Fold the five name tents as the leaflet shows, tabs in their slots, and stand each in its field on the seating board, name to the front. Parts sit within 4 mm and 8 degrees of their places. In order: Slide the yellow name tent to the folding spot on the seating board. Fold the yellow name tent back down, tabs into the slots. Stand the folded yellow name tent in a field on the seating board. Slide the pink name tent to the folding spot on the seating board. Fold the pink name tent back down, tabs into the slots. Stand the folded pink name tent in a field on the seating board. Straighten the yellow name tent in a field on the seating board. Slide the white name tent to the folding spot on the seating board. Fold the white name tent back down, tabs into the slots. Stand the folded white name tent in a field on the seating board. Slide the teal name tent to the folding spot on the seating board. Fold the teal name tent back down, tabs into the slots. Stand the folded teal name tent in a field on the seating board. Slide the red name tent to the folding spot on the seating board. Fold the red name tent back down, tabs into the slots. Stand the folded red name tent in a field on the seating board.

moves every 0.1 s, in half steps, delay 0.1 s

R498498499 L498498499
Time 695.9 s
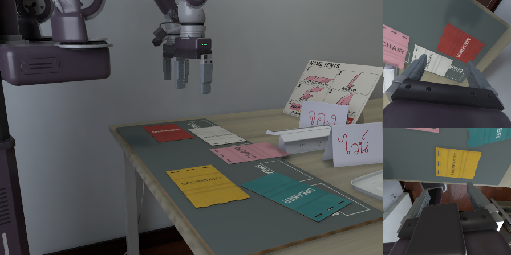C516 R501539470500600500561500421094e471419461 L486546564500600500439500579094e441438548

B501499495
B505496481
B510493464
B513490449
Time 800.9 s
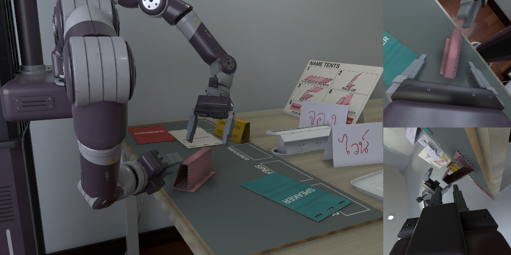C516 R490579447558509581449582527030e468515366 L508575469479585451409501542094e473478511

R487490508484500467500 L466492469516504495500
R487490508484500467500 L474496476512504496500
R487490508485500471500 L482496483508502496500
R491492507491500482500 L489498494
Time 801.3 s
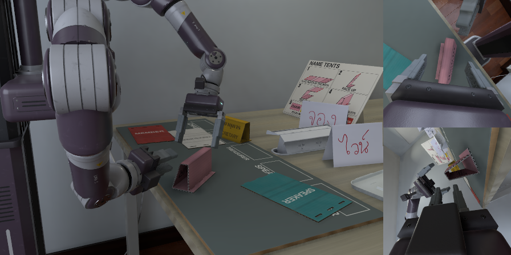C516 R488577448560505580471594516030e462517365 L503574463481589460410500544094e469474505

L496498501502500501500
Re501506490
Re501504490
hold
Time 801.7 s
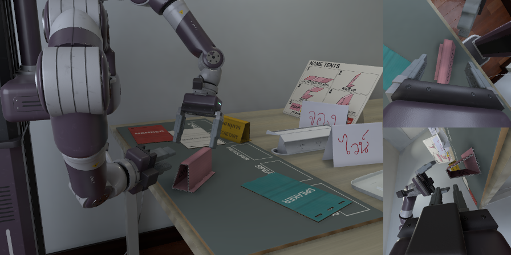C516 R487577448560504580473595515030e462518364 L502574463480590461410500544094e468473504

R497498501498500499500
hold
hold
R494496504494500487500 L497504501500500500490
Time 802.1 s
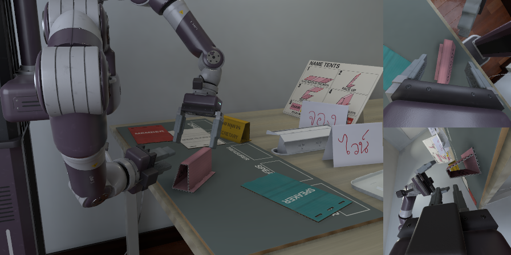C516 R487577448560505580473595514030e461518364 L502574463480590461410500544094e468473504

R487492506488500473500 L497510501500500500481
R482490509484500467500 L496516499
R484490509484500467500 L497520497501500498490
R484490509484500467500 L497528497
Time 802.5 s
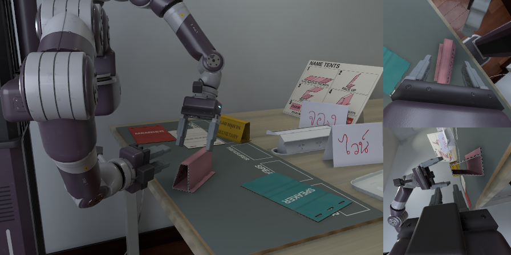C516 R485575449561500579492600506030e457519364 L502577463480590461410500544065e469475504

R484490509484500467500 L497532497500500500490
R484490509484500467500 L496532499
R482492509484500467500 L497526501498500499491
R482492509483500469500 L497518501
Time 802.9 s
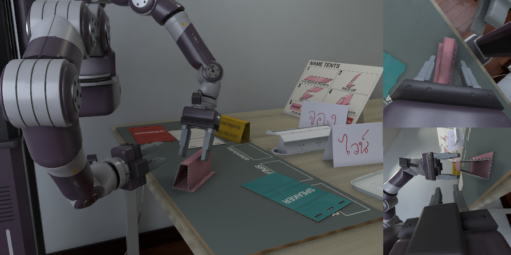C516 R482574451560495579517598494030e451522364 L502583462480590461410499544046e470480503

R483494507485500471500 L500512500
R490496505489500482500 L500506500
R497496503496500492500
hold
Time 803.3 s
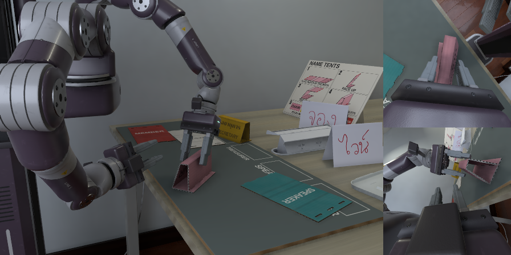C516 R479573452560492580533593484030e445523364 L502586462480590461410500544046e471482503

Re500506494
hold
R497500501
hold
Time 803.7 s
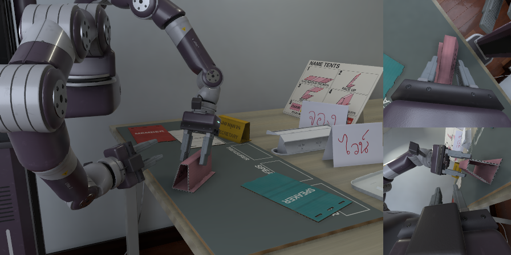C516 R479573452560492580533593485030e445523363 L502586462480590461410500544046e471482503

L499498502500500500497
hold
L499500502500500500497
hold
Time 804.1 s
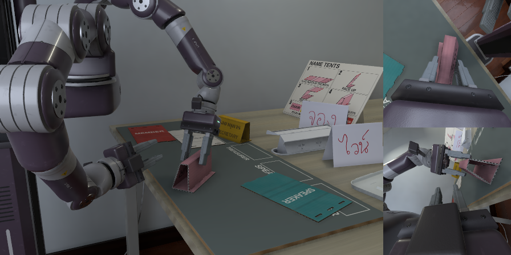C516 R479573452560492580533593485030e445524363 L502586462480590461410500544040e471482503

L497498501500500500497
L497498501
L499498502500500500497
hold
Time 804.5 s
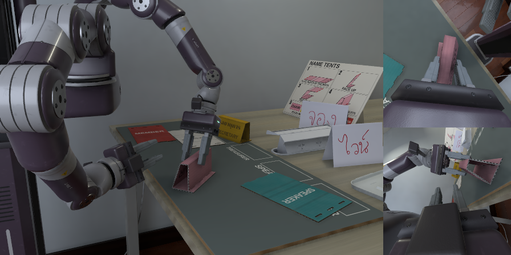C516 R479573452560492580533593485030e445524363 L502586462480590461410500544034e471482502

L499500502500500500497
hold
L497500501500500500497
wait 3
L499486502
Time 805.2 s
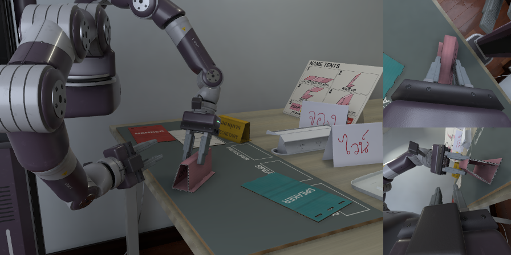C516 R479573452560492580533593485030e445524363 L502586462480590461410500544033e471482503

L501474504
L504460514500498500500
L504458531500494500500
L507468560500488500500
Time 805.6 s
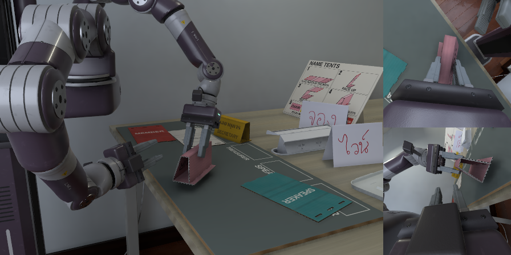C516 R479573452560492580533593485030e445524363 L503579465481590460409500542033e470476505

L510486588500484500500
L510496599500480500500
L508498598500480500500
L506498593500480500500
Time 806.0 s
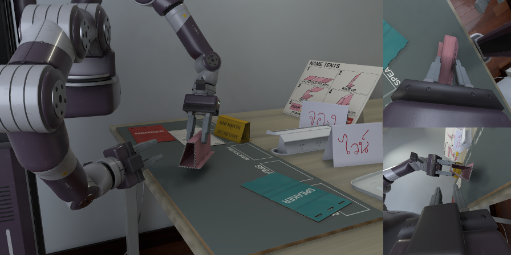C516 R479573452560492580533593485030e445524363 L505577482487590458405500531033e469473514

L506498593502480501500
L508496594502480501500
L510494594502480501500
L510498592502482501500
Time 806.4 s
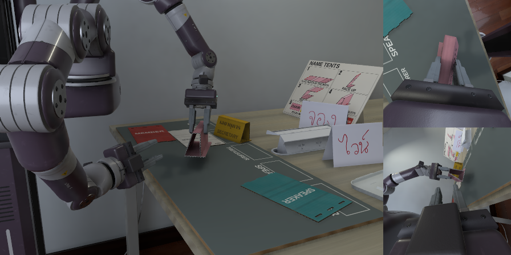C516 R479573452560492580533593485030e445524363 L507576504493590456401500515033e468470529

L512500593502482501500
Re499500502 L513500596502480501500e492508552
L512500599500480500500
L510502601500480500500
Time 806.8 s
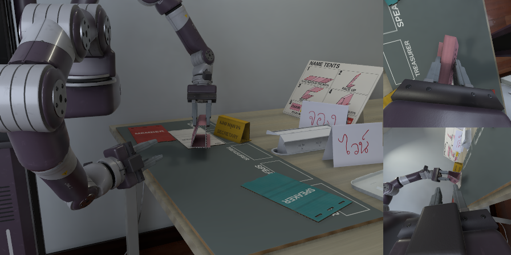C516 R479573452560492580533593485030e445524363 L509576521499590456400500503033e467471537

L508502600502480501500
L502502598503482499500
L494500597503486499500
L487498599502486501500
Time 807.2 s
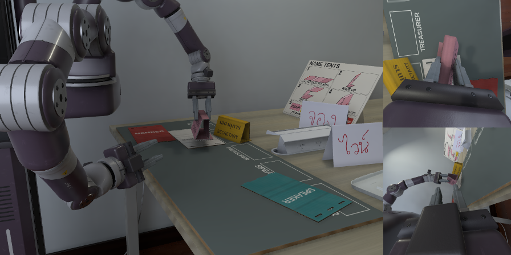C516 R479573452560492580533593485030e445523364 L510576542505590456401500489033e466472549

L483500598502486501500
L481504597500488500500
L482508595500488500500
L483504598502486501500
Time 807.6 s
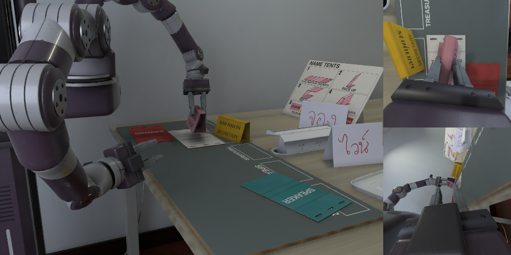C516 R479573452560492580533593485030e445523364 L507577565509589456402500479033e462476563

L486500597502486501500
L482498595502486501500
L483500593503488499500
L493504593503488499500
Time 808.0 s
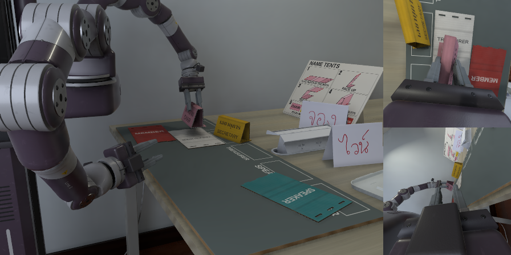C516 R479573452560492580533593485030e445523363 L503577585514590458405500469033e458479573

L511506591502488501500
L538506581500490500500
L557506568
L558516554503496499500
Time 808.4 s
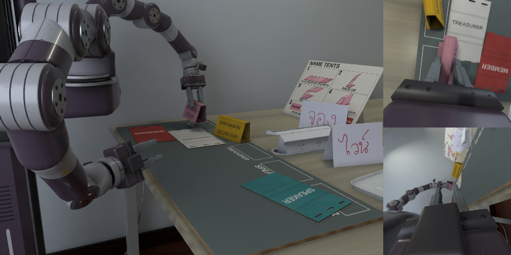C516 R479573452560492580533593485030e445523363 L508578600516590458407499463033e459488580

L550526539503496499500
L531530521
L513528506
L504516501
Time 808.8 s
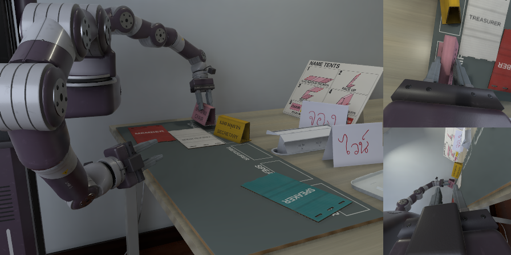C516 R479573452560492580533593485030e445523364 L517583607516590459408499462033e464506584

hold
hold
hold
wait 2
L499498497
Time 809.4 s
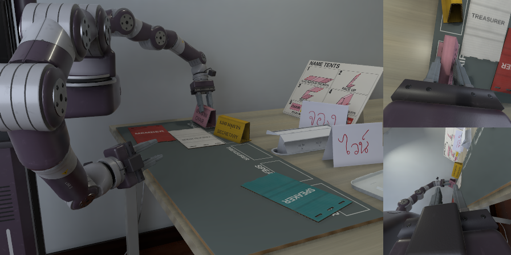C516 R479573452560492580533593485030e445523364 L517584607517590460408500461033e464507584

hold
hold
hold
L500502500
L500504500
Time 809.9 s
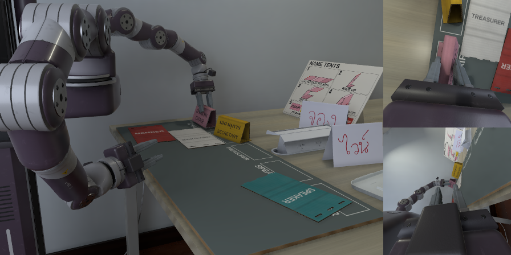C516 R479573452560492580533593485030e445523364 L518584607517590460408500461033e464507584

L499506497
L499506497
L499506497
L499504497
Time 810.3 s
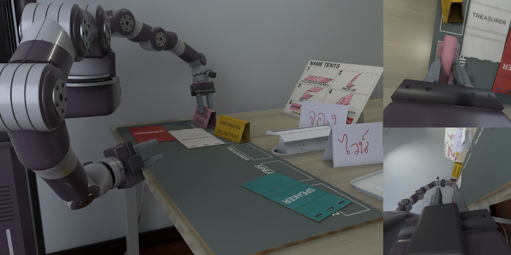C516 R479573452560492580533593485030e445523364 L518586607517590460408500461033e464508584

hold
hold
L499504497500500500513
hold
hold
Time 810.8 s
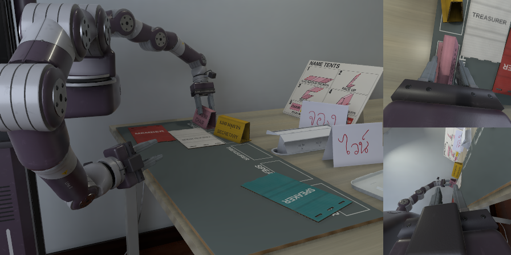C516 R479573452560492580533593485030e445523364 L517587606517590460408500462046e464508584

hold
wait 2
L498486499500500500506
L498474499500500500505
L498460499
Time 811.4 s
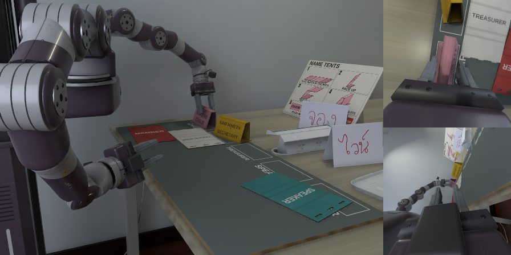C516 R479573452560492580533593485030e445523364 L518584606517590460408500461050e464506584

L501452498
L507448486500498500500
L517452468500494500503
L525468447499492502500
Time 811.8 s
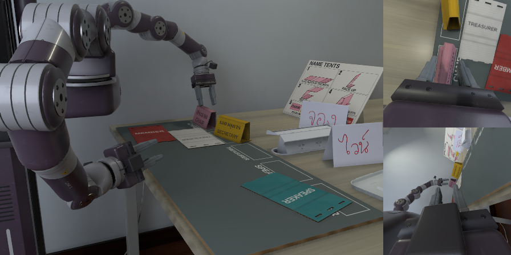C516 R479573452560492580533593485030e445523364 L519575604518590460408501460051e464499583

L531486435497490501500
L535494430498490499500
Re499500502 L534496431500490500504e512478460
L534494433500488500500
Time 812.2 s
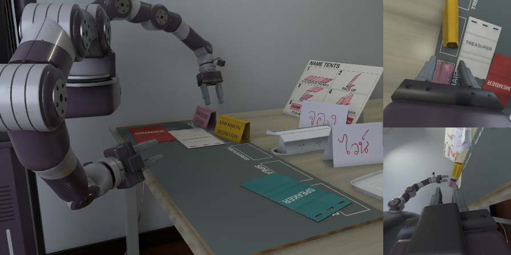C516 R479573452560492580533593485030e445523364 L526573591520590461411500454058e467489575

L533494435500488500500
L534494433498490499500
L534496433498490499505
L536494432500488500500
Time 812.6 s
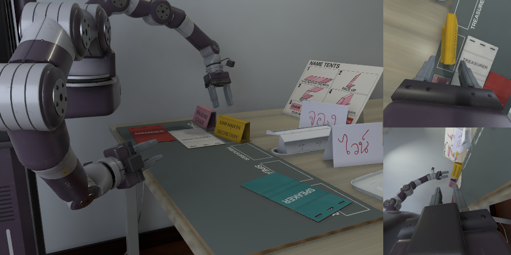C516 R479573452560492580533593485030e445523364 L535572575524590463416500445063e471484565

L534496433500488500500
L528498442499492497500
L522502455499494497503
L514510473500496500500
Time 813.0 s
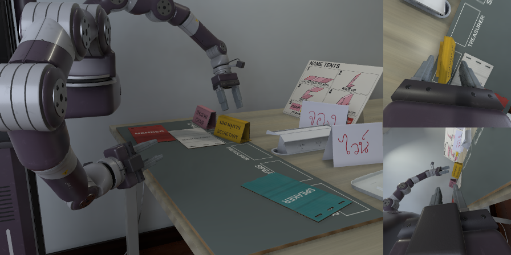C516 R479573452560492580533593485030e445523364 L541572562526590465420500440066e474482557

L508514488500496500500
L503510497
hold
hold
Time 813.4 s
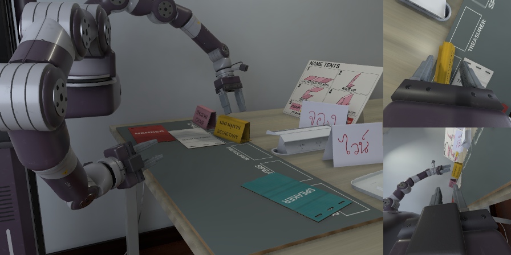C516 R479573452560492580533593485030e445523364 L542574560527590466421500438066e475484556

hold
hold
L497502501500500500495
L499508502500500500491
L499516502
